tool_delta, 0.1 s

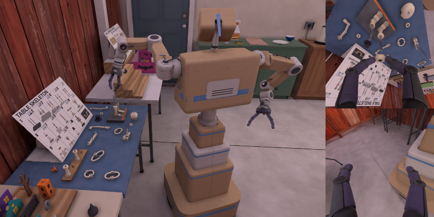R 630 827 1125, -37 51 -78, -80 26 54, 126, tips 0 -74 146, 0 74 147. L -339 644 1304, -25 92 -29, 76 0 -65, 21, tips 0 20 146, 0 -17 146. Base. Camera 881, 0 53 85, 100 1 0

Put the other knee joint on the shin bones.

R500500500i500500500 L524480497505500510485t500495499i500507498 B500500500
